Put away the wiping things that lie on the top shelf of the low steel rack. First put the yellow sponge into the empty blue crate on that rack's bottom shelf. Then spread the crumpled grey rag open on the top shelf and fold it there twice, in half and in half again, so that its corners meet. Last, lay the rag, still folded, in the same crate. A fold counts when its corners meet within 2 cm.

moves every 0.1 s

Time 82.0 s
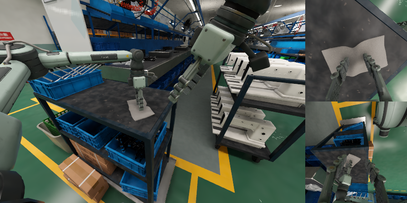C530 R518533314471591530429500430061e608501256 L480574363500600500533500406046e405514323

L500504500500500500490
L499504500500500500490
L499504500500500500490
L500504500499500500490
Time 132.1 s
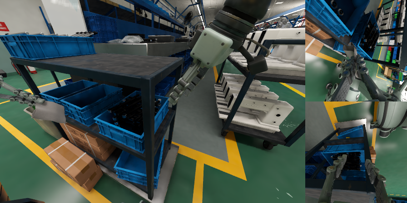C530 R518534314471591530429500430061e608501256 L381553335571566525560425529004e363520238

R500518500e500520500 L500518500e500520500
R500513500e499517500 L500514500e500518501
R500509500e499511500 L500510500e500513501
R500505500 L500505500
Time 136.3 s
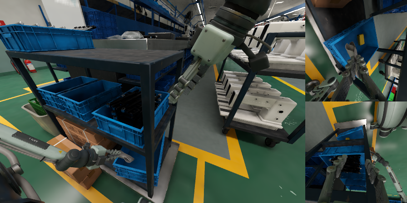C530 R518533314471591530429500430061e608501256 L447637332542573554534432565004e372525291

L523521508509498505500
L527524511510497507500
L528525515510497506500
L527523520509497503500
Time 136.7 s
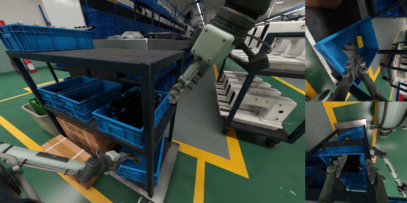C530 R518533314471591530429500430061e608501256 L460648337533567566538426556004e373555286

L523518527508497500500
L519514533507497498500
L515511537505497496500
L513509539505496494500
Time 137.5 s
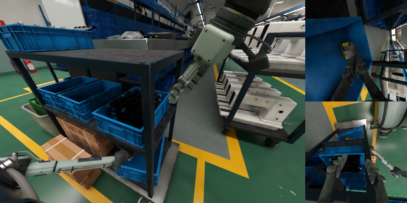C530 R518533314471591530429500430061e608501256 L474660368532552579523415547004e390585285

L509507530503497495500
L506504521502498496500e514511505
L503501512502499498500
hold
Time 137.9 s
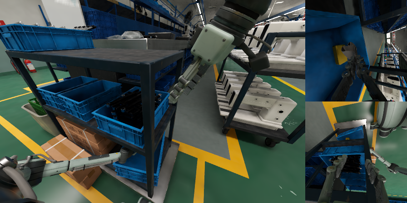C530 R518533314471591530429500430061e608501256 L478662378532547582517412544004e396591287

hold
hold
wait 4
Le502508490
Le505517479
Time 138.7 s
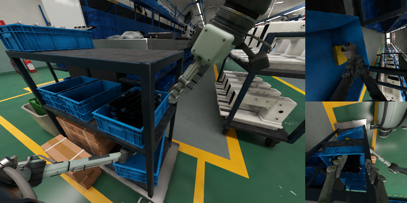C530 R518533314471591530429500430061e608501256 L477662378532547582517412544004e396592285

Le508520474
Le510520474
Le512519475
Le514518475
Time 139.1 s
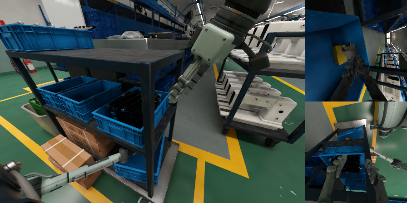C530 R518533314471591530429500430061e608501256 L477662378532547582517412544004e400600274

Le515517476
Le516516478
Le516514481
hold
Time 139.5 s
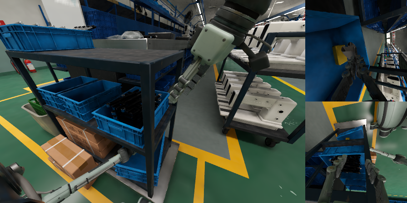C530 R518533314471591530429500430061e608501256 L478662378532547582517412544004e406607265

hold
hold
hold
hold
L498508494497499501500
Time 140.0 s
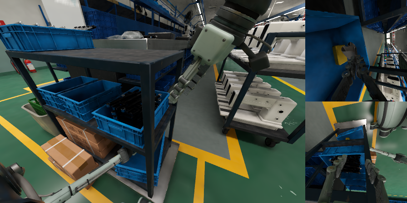C530 R518533314471591530429500430061e608501256 L477662377532548582517412545004e407607264

L497516488493499502500
L497519484491499503500
L496520483490499504500
L495520482488500504500e491492510
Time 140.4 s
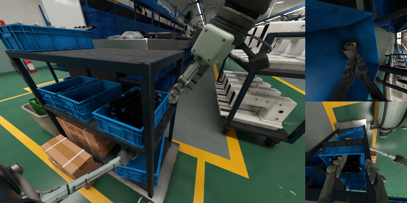C530 R518533314471591530429500430061e608501256 L476671370527560575521420557004e404605266

L495520481486500504500
L494520480485500505500
L494520481484501506500
L495518484483501506500
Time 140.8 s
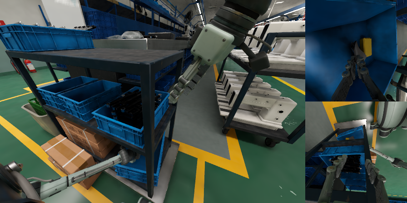C530 R518533314471591530429500430061e608501256 L473680362522578559527437573004e400601273

L494518486483501506500
L494519486483501506500
L495520485483502506500
L496517486486502505500
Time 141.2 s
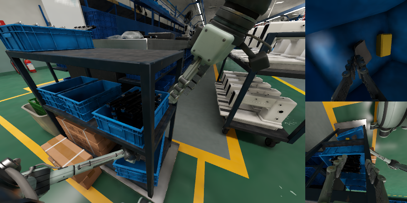C530 R518533314471591530429500430061e608501256 L471688356516591539533457584004e401598282

L497514489490501504500
L499509494494501503500
hold
hold
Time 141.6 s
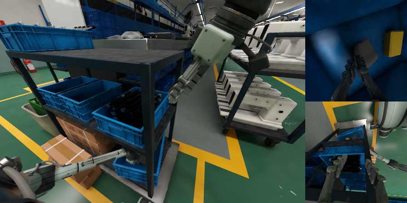C530 R518533314471591530429500430061e608501256 L470691353513594530536467587004e403598285

hold
L499501500500500500521
hold
hold
hold
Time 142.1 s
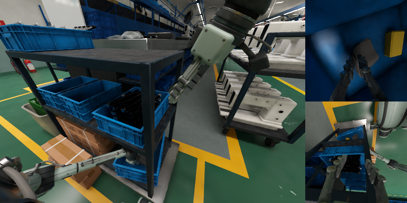C530 R518533314471591530429500430061e608501256 L470692353513594530536467587018e403598284

hold
hold
L500499500500499500512
L500498498
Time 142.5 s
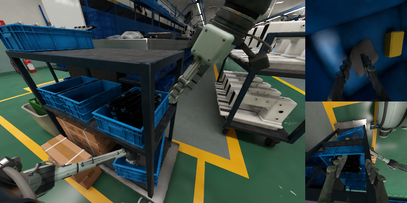C530 R518533314471591530429500430061e608501256 L470691353512594530535467588036e403598284

L499496497500500500509
L499492496
L499488496501500500500
L499486499505500498500
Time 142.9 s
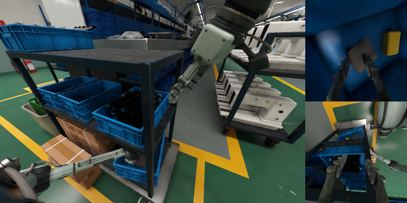C530 R518533314471591530429500430061e608501256 L470687351513594532535465587040e401596284

L500483502510500496500
L501483505512500495500
L502485507512500495500
L502487508512500495500
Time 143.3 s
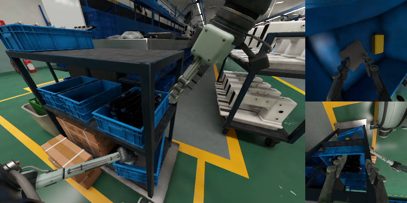C530 R518533314471591530429500430061e608501256 L470680354520585548532448579040e395595278

L502489507510500496500
L501494504506500498500
hold
hold
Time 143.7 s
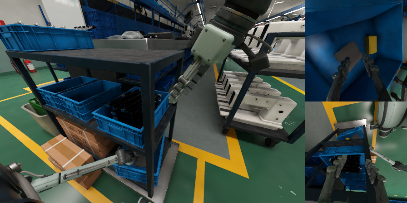C530 R518533314471591530429500430061e608501256 L470678355522581554531441575040e394595275

L498490498506501497500
L496479495512503495500
L495471490514504494500
L493468486514503494500
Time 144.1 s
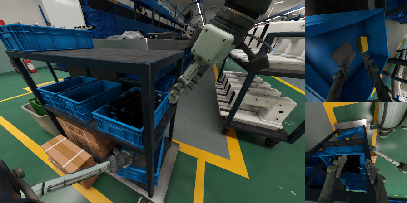C530 R518533314471591530429500430061e608501256 L468668352530569566528428563040e388593266

L490468477511501497500
L488469469506500500503
L485472465502499502500e482481467
L483477462499498503516
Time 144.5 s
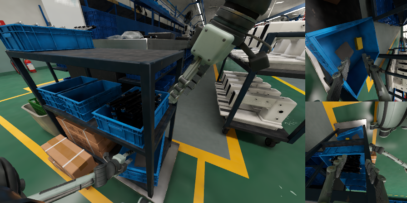C530 R518533314471591530429500430061e608501256 L462654338530564570529424558043e380585251

L481483460496498503500
L479487460493498502521
L478491459492498502500
L478493461492498502513
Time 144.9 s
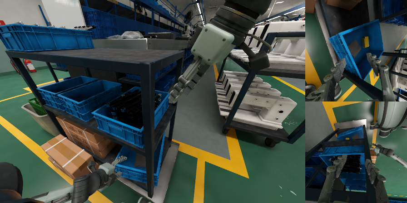C530 R518533314471591530429500430061e608501256 L453649320526572564529431566070e371571242

L482494469493498502500
L488496479495498502500
L494499489
hold
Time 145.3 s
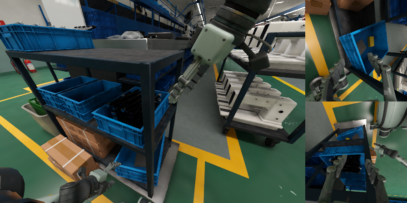C530 R518533314471591530429500430061e608501256 L448647312523576560529435570074e367562239

hold
L500500500
L500500500499500500500
hold
hold
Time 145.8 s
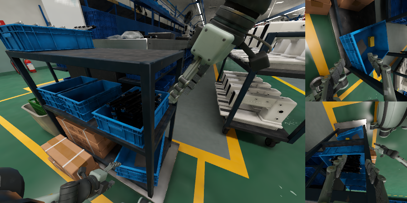C530 R518533314471591530429500430061e608501256 L448647312523577560529436571074e367562239

hold
hold
hold
hold
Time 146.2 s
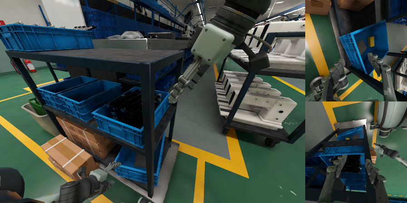C530 R518533314471591530429500430061e608501256 L448647312523577560529436571074e367562239

hold
hold
hold
hold
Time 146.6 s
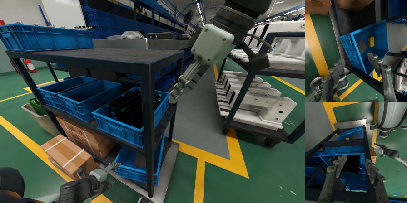C530 R518533314471591530429500430061e608501256 L448647312523577560529436571074e367562239

done
